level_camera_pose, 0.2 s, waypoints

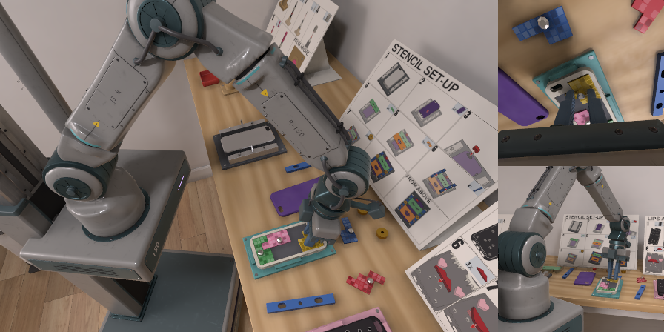R 67 608 344, -24 97 3, -11 1 -99, 18. Camera 644, -8 73 68, 99 11 0
R517652336476597503489501401018

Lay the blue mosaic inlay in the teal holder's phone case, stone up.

R517651336476597504489501401018
